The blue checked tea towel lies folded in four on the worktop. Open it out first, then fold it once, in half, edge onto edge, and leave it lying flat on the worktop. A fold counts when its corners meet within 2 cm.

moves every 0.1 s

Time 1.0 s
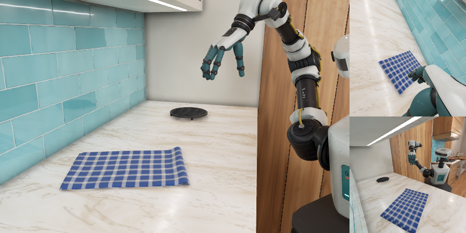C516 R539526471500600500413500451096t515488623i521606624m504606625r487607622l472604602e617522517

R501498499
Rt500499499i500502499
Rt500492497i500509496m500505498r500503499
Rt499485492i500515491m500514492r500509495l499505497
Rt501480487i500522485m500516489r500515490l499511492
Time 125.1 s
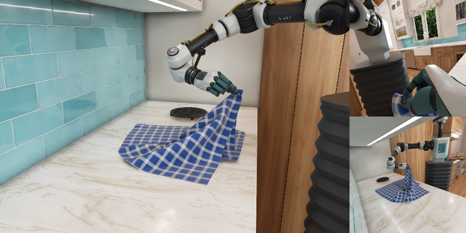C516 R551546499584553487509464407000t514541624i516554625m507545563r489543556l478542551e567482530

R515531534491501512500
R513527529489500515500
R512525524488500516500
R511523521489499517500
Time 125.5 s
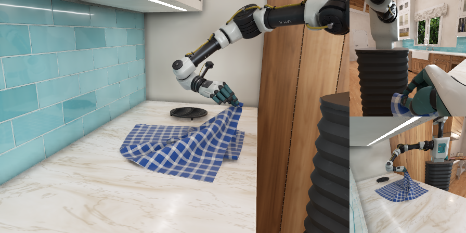C516 R555559511572565477515453413000t514541624i516554625m507545563r489543556l478542551e569486531

R510520516490499516500t502509498i501491497
R507511508494499510500t502505499i501495498
Rm500500501r500500501l500499501
Rt502506498i501493498
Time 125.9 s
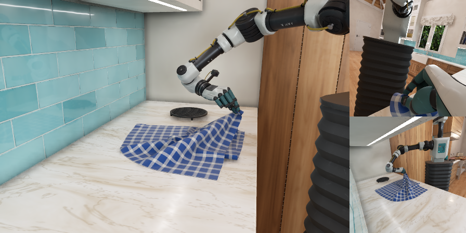C516 R557565516562573471523448418000t514541624i516555625m507545563r489543556l478542551e571489532

Rm500500502
Rl501500501
hold
hold
R502496497
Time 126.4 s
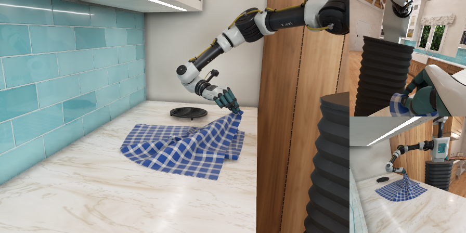C516 R557565516562573471523448418000t513540624i516554626m507545565r489543558l478541553e571489532

R502495497
hold
hold
hold
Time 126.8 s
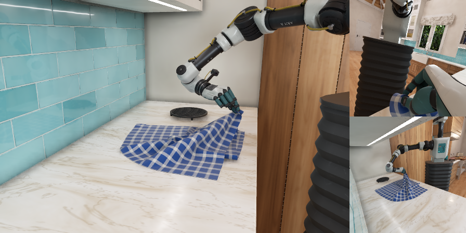C516 R557565515562573472523448418000t513540624i516554626m507545565r489543558l478541553e570488532

R506505505495500507500
R510514512491499514500
R512519515489499518500
R511518514490498518500
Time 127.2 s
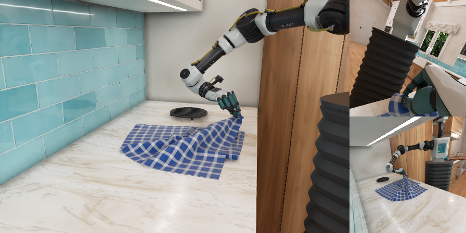C516 R560572520549579463534444425000t514540624i516554626m507545565r489543558l478541553e572489533

R511518513490498518500
R511517512491498518500
R511517511491498518500
R509517510492498518500
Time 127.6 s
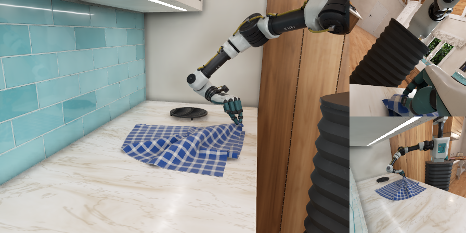C516 R563580525529583453550445433000t514540624i516554626m507545565r489543558l478541553e576493535

R508516507492498517500
R506513505494498515500
R503506502497499509500
R501501500
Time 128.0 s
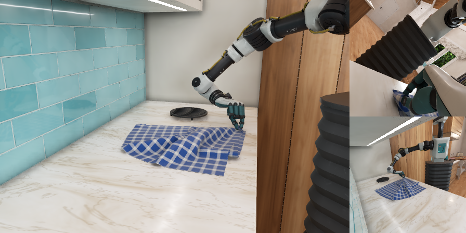C516 R564585527516584447561450438000t514540624i516554626m507545565r489543558l478541553e580497536

hold
R501497498500500500500
hold
R501497498
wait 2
R500497497
